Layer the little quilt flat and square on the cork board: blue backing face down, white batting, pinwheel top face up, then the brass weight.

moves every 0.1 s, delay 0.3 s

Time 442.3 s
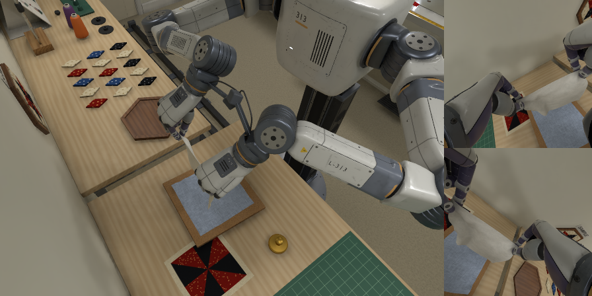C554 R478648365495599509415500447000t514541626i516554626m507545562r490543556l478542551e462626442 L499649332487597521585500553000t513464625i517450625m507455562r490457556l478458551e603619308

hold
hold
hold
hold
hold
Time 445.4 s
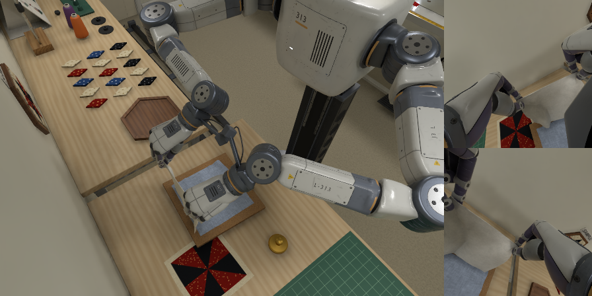C554 R466669357474597495418476448000t514541626i516554626m507545562r490543556l478542551e460624446 L487666324466594508582525552000t513464625i517449625m507455562r490457556l478458551e604632310

R497500502 L497500501
R495500503 L494500502
R493501503 L493501503
R494502502 L494502502
R495503501 L497504501
R498504501 L499505500
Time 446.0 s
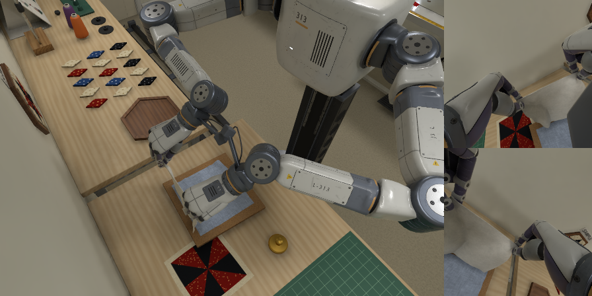C554 R465669357474597495418476448000t514541626i516554626m507545562r490543556l478542551e459624447 L486667325466594508582525552000t513464625i517449625m507455562r490457556l478458551e602632310

R500505501 L500505500
R501505501 L500505500
R501504501 L501504501
R502503501 L502503502
hold
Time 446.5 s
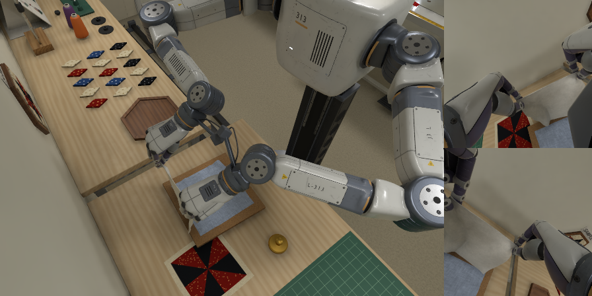C554 R464670358474597495418476448000t514541626i516554626m507545562r490543556l478542551e459624448 L485668325466594508582525552000t513464625i517449625m507455562r490457556l478458551e601634310

hold
R501500500 L501500500
hold
hold
hold
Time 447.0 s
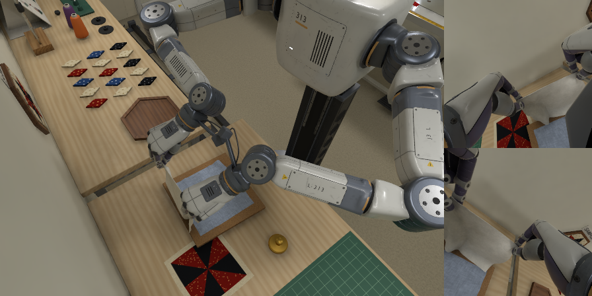C554 R464672358474597495418476448000t514541626i516554626m507545562r490543556l478542551e459625448 L485670326466594508582525552000t513464625i517449625m507455562r490457556l478458551e602634311

hold
R499496500501500499500 L499498500501500498500
R498493499502500497500 L498496499502500497500
R497491498503500496500 L497494498503500495500
R497493497503500494500 L497494497504500494500
R496496497504500493500 L497495497504500493500
R496497497505500492500 L498497497504500493500
R498499498504500494500 L499500499504500494500
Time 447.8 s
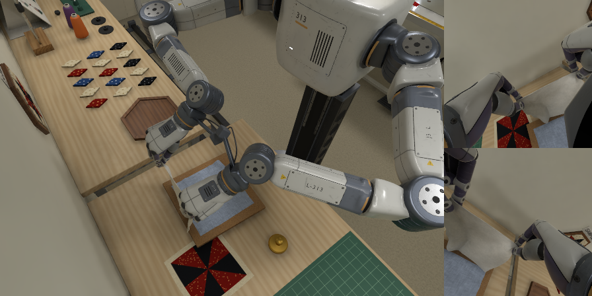C554 R464669358479598499417482447000t514541626i516554626m507545562r490543556l478542551e459623448 L485668325472595512583518553000t513464625i517449625m507455562r490457556l478458551e599631310

R499500499503500496500 L500501500503500496500
L500501500
hold
hold
hold
